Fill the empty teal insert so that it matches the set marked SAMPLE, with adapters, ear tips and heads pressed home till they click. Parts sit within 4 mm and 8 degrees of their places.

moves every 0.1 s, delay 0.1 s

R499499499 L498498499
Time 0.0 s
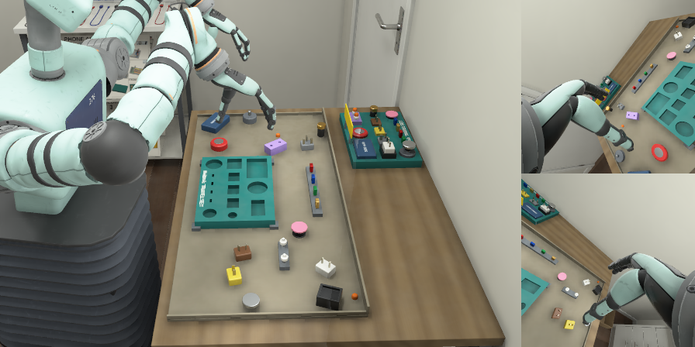C536 R492632473500600499599500486081t513490603i518589604m503589605e449606406 L477640563498600500401498513081t513510603i518411604m503410605e420618630

B497502506
B491508521
B483515538
L495499506 B479518547
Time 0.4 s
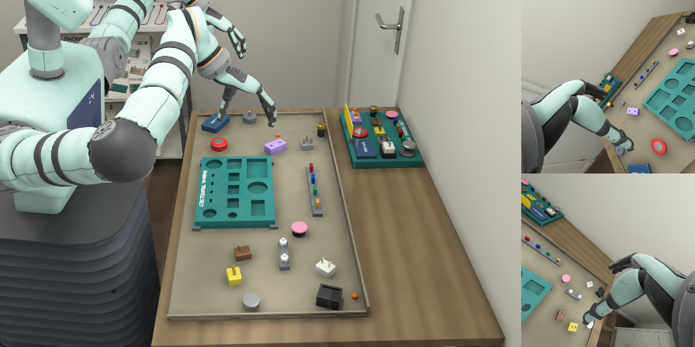C536 R491633482499600500600501492081t513490603i518589604m503589605e452606414 L470640571498600501400498507081t513510603i518411604m503410605e409618636

B479517546
B485513534
B493506516
hold
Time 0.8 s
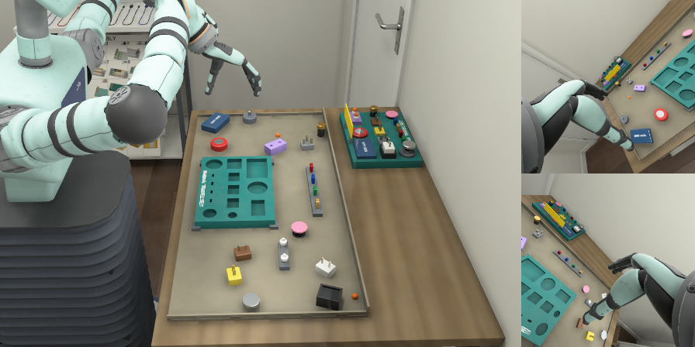C536 R484631503500600498600500502081t513490603i518589604m503589605e454607428 L454640590499600499400499497081t513510603i518411604m503410605e389617645

hold
hold
hold
hold
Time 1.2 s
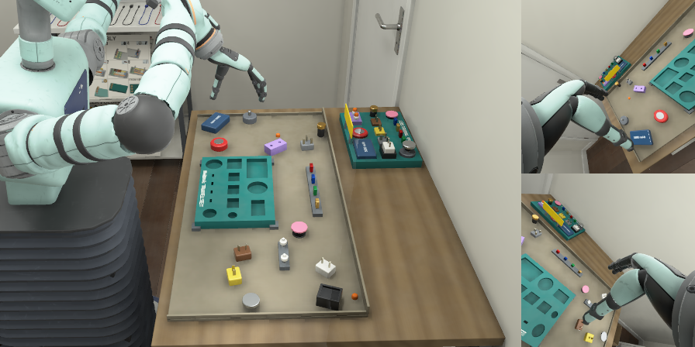C536 R486633501499600499600501502081t513490603i518589604m503589605e454606428 L457640587498600500400498497081t513510603i518411604m503410605e390618645

R496497501
hold
hold
hold
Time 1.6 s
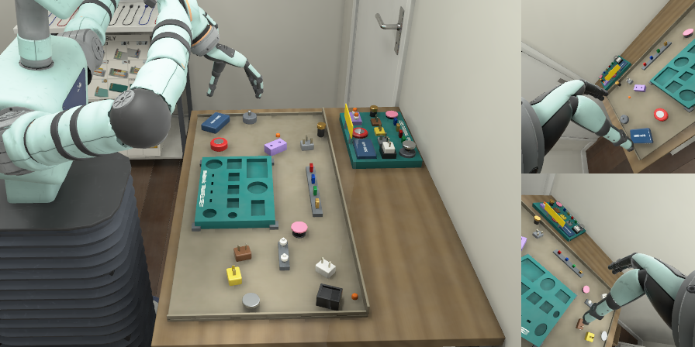C536 R486632501500600499600500502081t513490603i518589604m503589605e454606428 L456640588498600500400498497081t513510603i518411604m503410605e390618645

hold
L500498503499501499500
L506497508498502498500
L516496514497504498500e508522505
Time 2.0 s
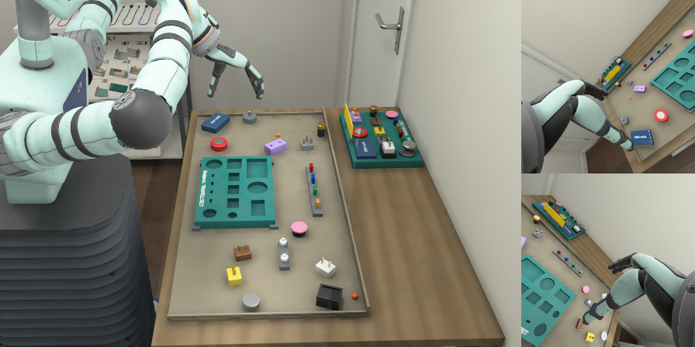C536 R486632501500600499600500502081t513490603i518589604m503589605e454606428 L458639590500600498400500498081t513510603i518411604m503410605e390621646

L525499520496507497500e514534505
L534505524495510496500e521546504
L540515524496513496500e530557498
L546527518497516497500e538561490
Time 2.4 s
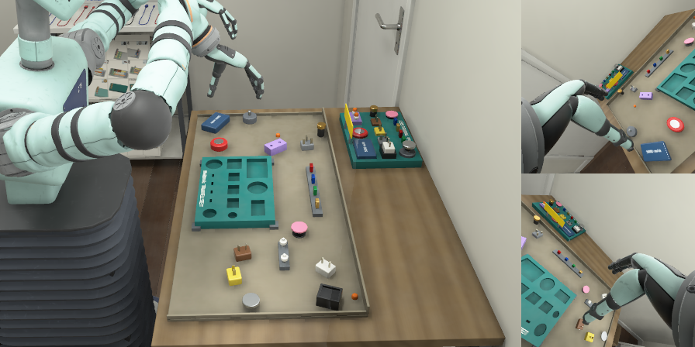C536 R486632501500600499600500502081t513490603i518589604m503589605e454607428 L472643600503600491401504513081t513510603i518411604m503410605e399640647

L551538505499519498500e545559480
L552548488501522499500e551556469
L550551470504525500500e552549460
L544548457506526499500e549539455
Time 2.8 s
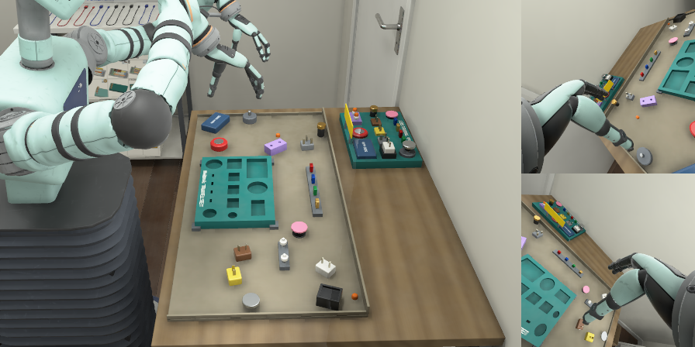C536 R486632501500600499600500502081t513490603i518589604m503589605e454606428 L495663596499600490411504545081t513510603i518411604m503410605e420663635

L535542449506526499500e542530454
L525534449506523498500e534521457
L516524457506518498500e525514465
L508514471504512498500
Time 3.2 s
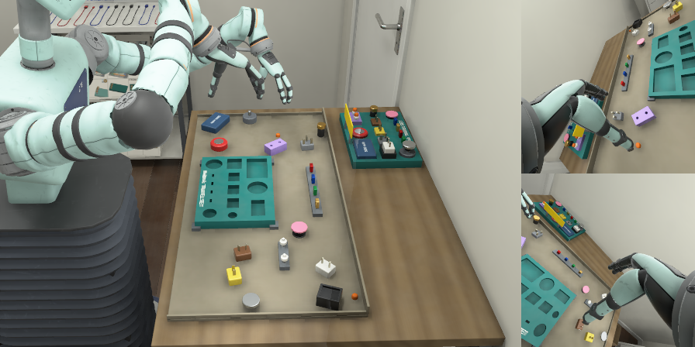C536 R486632501500600499600500502081t513490603i518589604m503589605e454606428 L507679576498600500431499573081t513510603i518411604m503410605e435673617

L503505485502506499500
L500500496500502499500
hold
hold
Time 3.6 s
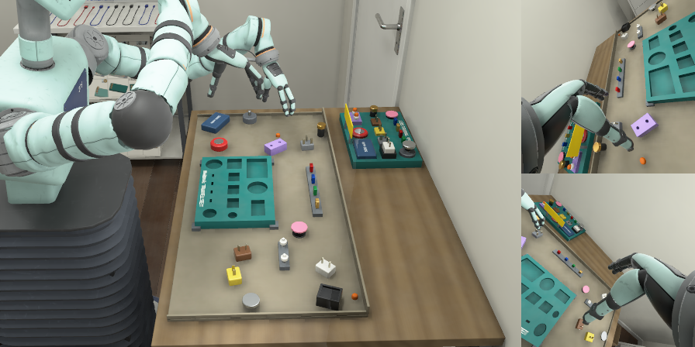C536 R486632501500600499600500502081t513490603i518589604m503589605e454606428 L508681573499600501436499577081t513510603i518411604m503410605e437674615

hold
L499498499
hold
L498496499
L497496499
hold
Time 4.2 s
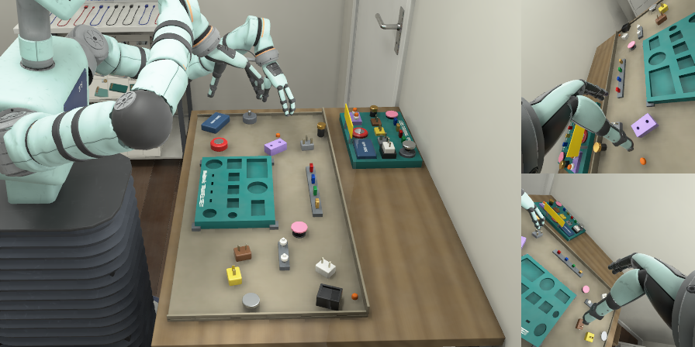C536 R486632501500600499600500502081t513490603i518589604m503589605e454606428 L508680573499600501436499576081t513510603i518411604m503410605e437673615

hold
hold
R499503492500498500500 L499506499
R500510483500495500500 L499516499500501500500t500498501i500502501m500503500
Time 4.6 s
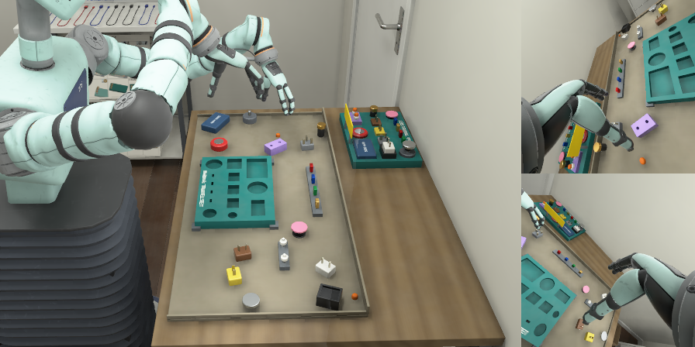C536 R486633500500600499600500503081t513490603i518589604m503589605e454607427 L508681573499600501436499576081t513510603i518411604m503410605e437674615

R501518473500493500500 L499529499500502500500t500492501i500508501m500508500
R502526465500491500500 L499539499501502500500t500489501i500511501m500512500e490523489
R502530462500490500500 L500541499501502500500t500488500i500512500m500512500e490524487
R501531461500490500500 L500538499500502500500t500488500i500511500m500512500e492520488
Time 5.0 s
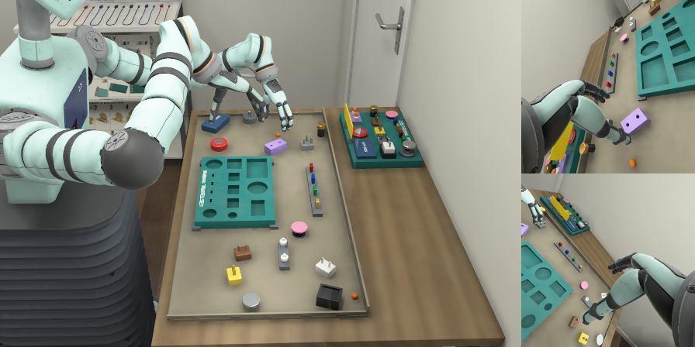C536 R487644486500600499599500517081t513490603i518589604m503589605e450621411 L508697573499600501438498578065t513500605i518423605m503422605e432683611

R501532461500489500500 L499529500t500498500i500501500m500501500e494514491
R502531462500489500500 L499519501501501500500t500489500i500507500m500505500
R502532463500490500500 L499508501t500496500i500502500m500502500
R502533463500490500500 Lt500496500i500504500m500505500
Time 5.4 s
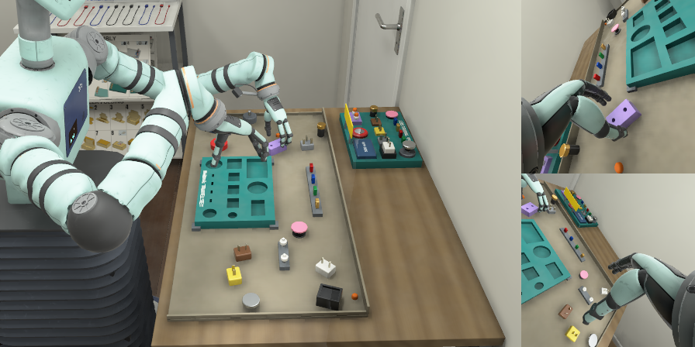C536 R489659469500600499595500532081t513490603i518589604m503589605e437635396 L508707573498600502439498579049t513490605i518430606m504428605e430687609

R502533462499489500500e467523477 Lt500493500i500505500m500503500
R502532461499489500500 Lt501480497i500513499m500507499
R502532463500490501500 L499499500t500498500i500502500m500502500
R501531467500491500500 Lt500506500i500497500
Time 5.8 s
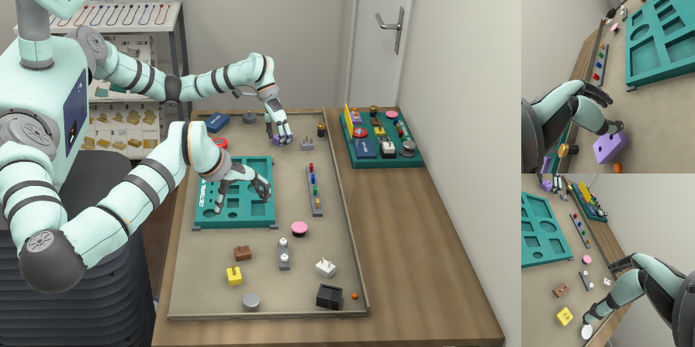C536 R490674453500600499588500547081t513490603i518589604m503589605e422642386 L508707573499600502439498579030t513478604i518438605m504434605e430687609

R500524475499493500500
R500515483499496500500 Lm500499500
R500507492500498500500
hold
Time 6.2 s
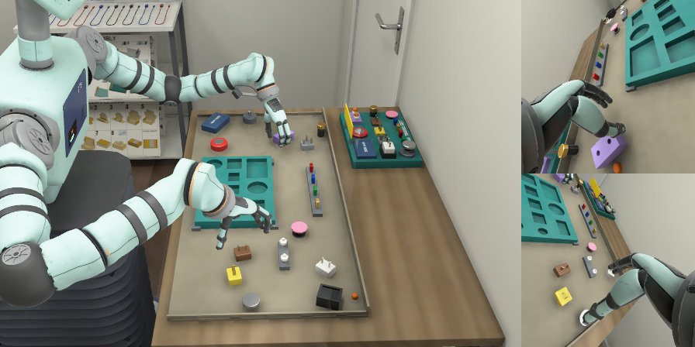C536 R491682444500600499584500554081t513490603i518589604m503589605e416644383 L508707573498600502439498579044t513488604i518433605m504432605e430687609

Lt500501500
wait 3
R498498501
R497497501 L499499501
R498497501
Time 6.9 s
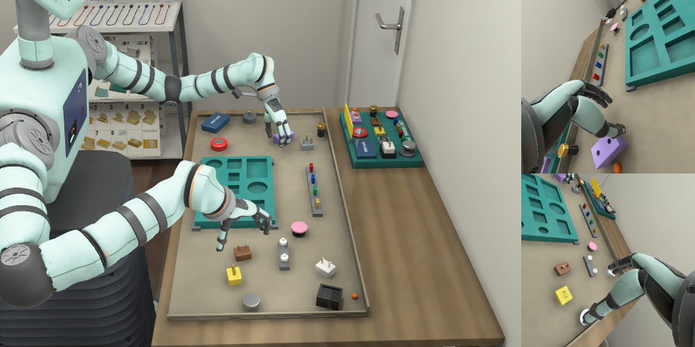C536 R490682445500600499584500554081t513490603i518589604m503589605e416644383 L508707573498600502439498579045t513489604i518432605m504432605e430687609

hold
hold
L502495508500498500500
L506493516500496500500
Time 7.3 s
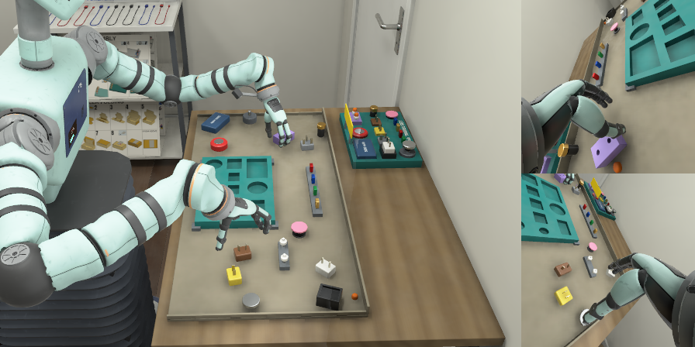C536 R490681445500600499584500554081t513490603i518589604m503589605e416644383 L509707574498600502438498579045t513489604i518432605m504432605e430687610

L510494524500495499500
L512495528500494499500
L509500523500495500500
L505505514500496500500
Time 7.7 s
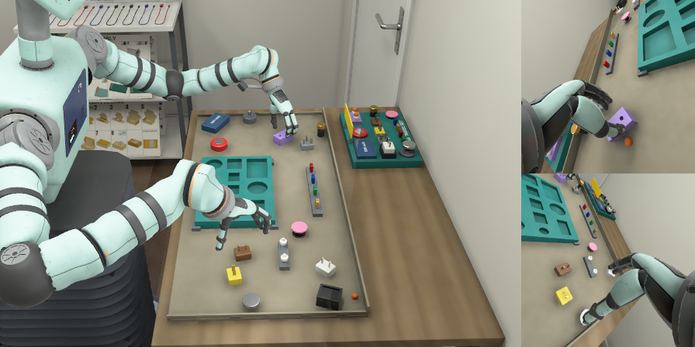C536 R490681445500600499584500554081t513490603i518589604m503589605e416644383 L514706585498600501433498574045t513489604i518432605m504432605e431684612

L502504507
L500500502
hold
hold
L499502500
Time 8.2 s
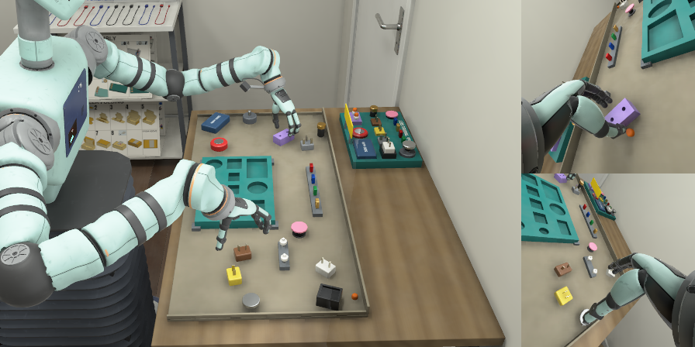C536 R490681445500600499584500554081t513490603i518589604m503589605e416644383 L515707586499600501431498572045t513489604i518432605m504432605e431684612

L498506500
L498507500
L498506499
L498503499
